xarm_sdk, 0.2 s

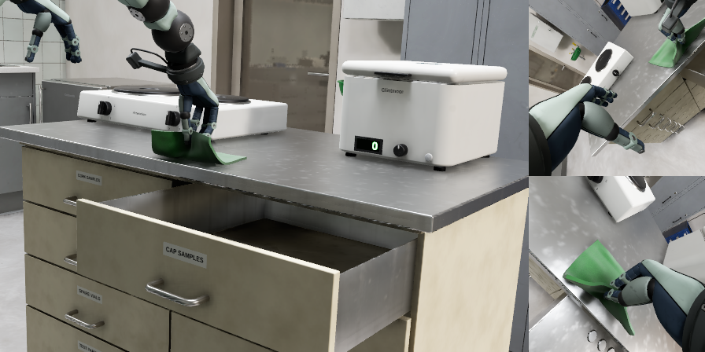R 589 -192 205, -15 -1 -99, 99 5 -15, 0, tips 13 31 105, 18 40 105, 3 38 105, -11 38 103. L 460 35 338, 0 0 -100, -100 0 0, 81, tips 13 10 103, 18 -89 104, 3 -89 105, -11 -90 102. Camera -291 -1030 388, 78 59 -20, 61 -79 5
right.set_servo_cartesian([589.2, -192.0, 205.4, -171.3, 0.2, 93.2])
right.set_gripper_position(0)
right.move_thumb(12.8, 31.4, 105.4)
right.move_index(18.0, 40.4, 105.0)
right.move_middle(2.9, 38.3, 105.3)
right.move_ring(-10.7, 38.2, 102.5)
left.set_servo_cartesian([459.9, 35.1, 337.7, 179.9, 0.1, -90.0])
left.set_gripper_position(850)
left.move_thumb(12.6, 10.3, 103.3)
left.move_index(17.8, -89.0, 104.3)
left.move_middle(3.4, -89.5, 105.3)
left.move_ring(-10.6, -90.1, 102.1)

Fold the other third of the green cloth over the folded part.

right.set_servo_cartesian([601.3, -191.2, 198.0, -157.9, 0.1, 93.1])
right.move_thumb(18.7, 70.6, 81.7)
right.move_index(14.6, 18.9, 92.9)
right.move_middle(5.1, 27.2, 98.5)
right.move_ring(-10.7, 38.6, 102.5)
left.set_servo_cartesian([460.0, 35.0, 337.7, 179.9, 0.2, -90.0])
